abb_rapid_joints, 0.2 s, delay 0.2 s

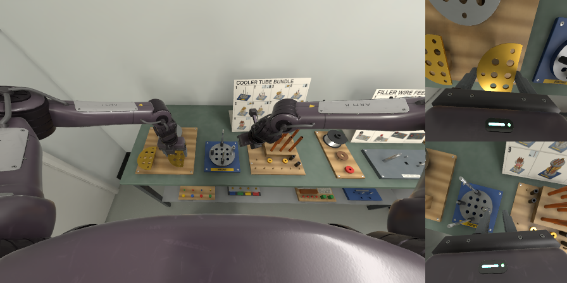R joints 102 47 -122 118 -48 -23 -45, 492 -145 1019, 41 14 -90, 32 -95 0, 29. L joints 91 36 -119 95 -61 -2 -32, 470 182 934, 0 0 -100, -1 -100 0, 83. Torso joints 862. Base. Head 0 56. Camera 129 3 1561, 55 0 -83, 0 -100 0
T_ROB_R: MoveAbsJ [102.2,47.3,-122.2,117.9,-47.5,-22.5,-45.0], vmax, fine, tool0;
T_ROB_R: g_MoveTo 28.8;
T_ROB_L: MoveAbsJ [91.0,36.1,-119.2,95.3,-61.2,-1.8,-32.3], vmax, fine, tool0;
T_ROB_L: g_MoveTo 83.5;
Set_torso [862.2];
Set_base [0.0,0.0,0.0];
Set_head [-0.1,56.1];

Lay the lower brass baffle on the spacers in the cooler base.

T_ROB_R: MoveAbsJ [98.2,65.7,-123.8,119.3,-41.9,-23.3,-61.3], vmax, fine, tool0;
T_ROB_L: MoveAbsJ [94.8,26.2,-114.1,93.7,-67.7,3.0,-23.8], vmax, fine, tool0;
T_ROB_L: g_MoveTo 76.0;
